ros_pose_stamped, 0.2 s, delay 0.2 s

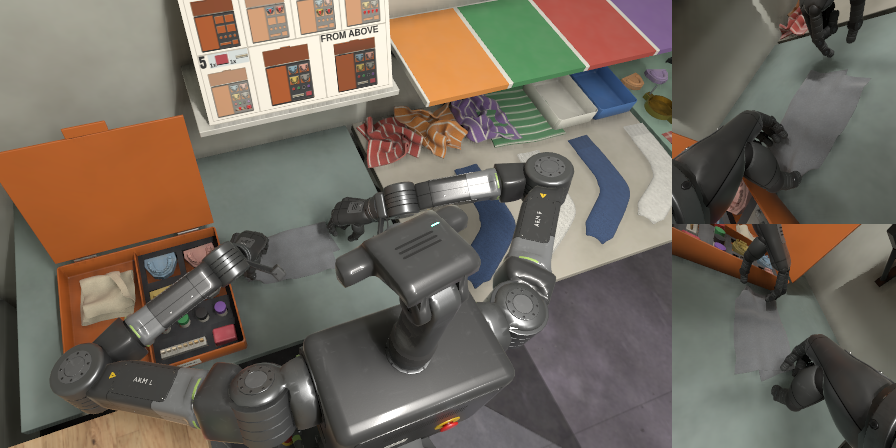R 408 -72 862, 2 3 -100, 60 80 3, 14, tips 15 27 124, 15 68 125, 6 44 74, -9 40 66, -21 39 59. L 407 150 849, 0 -1 -100, -84 54 -1, 56, tips 15 -11 125, 21 -83 125, 4 -82 125, -13 -83 122, -28 -84 109. Base. Camera -114 215 1901, 46 -23 -86, -34 -94 7
right_pose: {position: {x: 0.4076, y: -0.0717, z: 0.8622}, orientation: {x: 0.319, y: 0.948, z: 0.017, w: 0.003}}
right_gripper: {position: 0.0141}
right_thumb: {thumb_x: 0.0148, thumb_y: 0.0266, thumb_z: 0.1240}
right_index: {index_x: 0.0148, index_y: 0.0675, index_z: 0.1252}
right_middle: {middle_x: 0.0059, middle_y: 0.0438, middle_z: 0.0739}
right_ring: {ring_x: -0.0095, ring_y: 0.0402, ring_z: 0.0659}
right_little: {little_x: -0.0209, little_y: 0.0395, little_z: 0.0594}
left_pose: {position: {x: 0.4072, y: 0.1504, z: 0.8486}, orientation: {x: 0.478, y: -0.878, z: 0.005, w: 0.002}}
left_gripper: {position: 0.0560}
left_thumb: {thumb_x: 0.0153, thumb_y: -0.0113, thumb_z: 0.1247}
left_index: {index_x: 0.0208, index_y: -0.0826, index_z: 0.1255}
left_middle: {middle_x: 0.0041, middle_y: -0.0820, middle_z: 0.1254}
left_ring: {ring_x: -0.0126, ring_y: -0.0829, ring_z: 0.1217}
left_little: {little_x: -0.0277, little_y: -0.0845, little_z: 0.1088}
base: {forward: 0.0000, left: 0.0000, turn_left: 0.000}

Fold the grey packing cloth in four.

right_pose: {position: {x: 0.4119, y: -0.0511, z: 0.8560}, orientation: {x: 0.306, y: 0.952, z: 0.015, w: 0.002}}
right_gripper: {position: 0.0143}
right_thumb: {thumb_x: 0.0149, thumb_y: 0.0264, thumb_z: 0.1240}
right_index: {index_x: 0.0145, index_y: 0.0675, index_z: 0.1251}
right_middle: {middle_x: 0.0057, middle_y: 0.0431, middle_z: 0.0742}
right_ring: {ring_x: -0.0095, ring_y: 0.0403, ring_z: 0.0663}
right_little: {little_x: -0.0207, little_y: 0.0395, little_z: 0.0593}
left_pose: {position: {x: 0.4033, y: 0.1529, z: 0.8509}, orientation: {x: 0.552, y: -0.834, z: 0.002, w: -0.001}}
left_thumb: {thumb_x: 0.0151, thumb_y: -0.0108, thumb_z: 0.1246}
left_index: {index_x: 0.0208, index_y: -0.0820, index_z: 0.1253}
left_middle: {middle_x: 0.0041, middle_y: -0.0820, middle_z: 0.1252}
left_ring: {ring_x: -0.0126, ring_y: -0.0831, ring_z: 0.1217}
left_little: {little_x: -0.0277, little_y: -0.0840, little_z: 0.1093}
base: {forward: 0.0001, left: 0.0000, turn_left: 0.000}
